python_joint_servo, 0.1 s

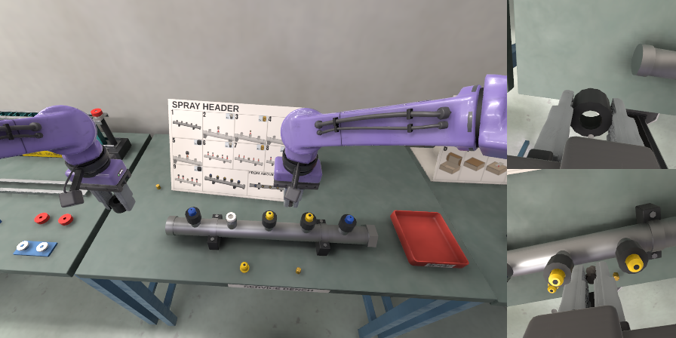R joints 138 13 43 100 -22 -70 73, 474 -58 168, 0 0 -100, 0 -100 0, 11. L joints 170 50 6 118 -34 -79 50, 424 344 182, 0 0 -100, 0 -100 0, 37. Torso joints 730. Base. Head 5 46. Camera 130 7 627, 69 5 -72, 8 -100 0
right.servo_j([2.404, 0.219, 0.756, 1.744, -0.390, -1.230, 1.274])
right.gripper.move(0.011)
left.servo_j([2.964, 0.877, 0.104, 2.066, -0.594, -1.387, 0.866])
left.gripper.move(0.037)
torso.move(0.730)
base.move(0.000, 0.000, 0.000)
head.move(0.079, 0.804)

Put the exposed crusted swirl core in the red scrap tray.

right.servo_j([2.438, 0.372, 0.674, 1.807, -0.448, -1.246, 1.189])
right.gripper.move(0.000)
left.servo_j([2.963, 0.877, 0.103, 2.068, -0.597, -1.385, 0.867])
left.gripper.move(0.027)
